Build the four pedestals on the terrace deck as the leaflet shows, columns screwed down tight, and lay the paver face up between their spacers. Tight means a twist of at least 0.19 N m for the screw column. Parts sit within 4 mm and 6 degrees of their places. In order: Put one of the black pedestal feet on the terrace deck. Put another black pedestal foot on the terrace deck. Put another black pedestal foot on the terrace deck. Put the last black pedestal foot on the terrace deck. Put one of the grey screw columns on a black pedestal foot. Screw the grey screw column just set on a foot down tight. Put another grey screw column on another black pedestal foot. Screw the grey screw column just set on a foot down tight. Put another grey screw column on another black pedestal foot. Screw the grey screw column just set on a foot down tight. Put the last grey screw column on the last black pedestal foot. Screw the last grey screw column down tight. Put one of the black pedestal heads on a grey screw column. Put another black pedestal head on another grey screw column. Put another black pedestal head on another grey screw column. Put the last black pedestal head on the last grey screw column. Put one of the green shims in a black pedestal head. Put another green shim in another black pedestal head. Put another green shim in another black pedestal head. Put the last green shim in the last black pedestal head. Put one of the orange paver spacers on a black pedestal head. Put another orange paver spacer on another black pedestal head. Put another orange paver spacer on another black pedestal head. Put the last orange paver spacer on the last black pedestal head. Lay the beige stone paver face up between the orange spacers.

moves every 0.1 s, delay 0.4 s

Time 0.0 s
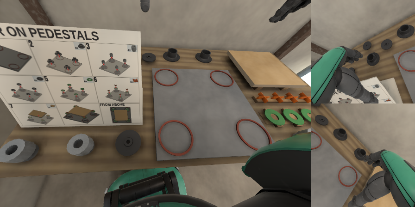C557 R590519332500600500475500597096t515488623i521606624m504606625r487607622l472604602e619540268 L491511329500600500525500403096t515512623i521394624m504394625r487393622l472396602e427506281 E484541

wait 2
Ri501500500r500489501l500498501
Ri502500500m501500500r500458494l502476507
Ri502500500m502500500r502437467l506446496
Rr503450448l507439468
Rl505462455
Rl501489465
Rl500500486
Ri500498501r500500495l500501494
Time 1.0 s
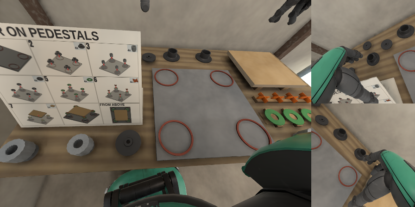C557 R590519332500600500475500597096t515488623i523605624m505606625r488562613l474576609e619540268 L491511329500600500525500403096t515512623i521394624m504394625r487393622l472396602e427506281 E484541

R500500501t500505501i500492501m500495500
R499502503
R499505507500501500500t500504501m500495500e503497495
R499507512500502500500t500506501i501498500m500495500
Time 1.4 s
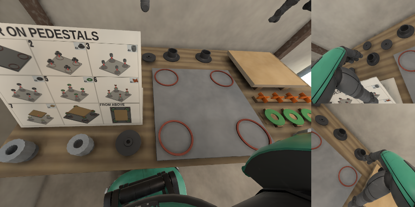C557 R590519332500600500475500597096t515488623i523606624m506606625r490540571l478538563e619540268 L491511329500600500525500403096t515512623i521394624m504394625r487393622l472396602e427506281 E484541

R498510518500503500500t500502500i501500500m501500500 L500499499
R498512523500503500500t500511502i500495501m500496501r500501499l500500499
R499516527500503500500t500501500i500499500m500497500
R500518531501504500500t500507501i500496500m500495500
